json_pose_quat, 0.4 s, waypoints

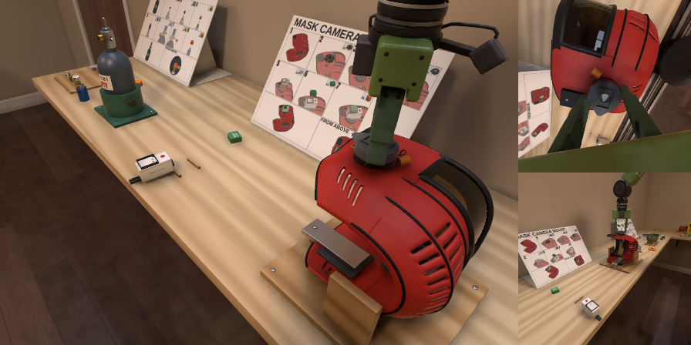R 778 -207 235, 1 0 -100, -100 -9 -1, 51. Camera 382 -217 462, 74 32 -59, 40 -92 1
{"arm": {"position": [0.778, -0.207, 0.235], "rotation": [0.004, -0.738, 0.674, -0.002], "gripper": 0.051}}

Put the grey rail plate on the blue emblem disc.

{"arm": {"position": [0.776, -0.206, 0.233], "gripper": 0.041}}
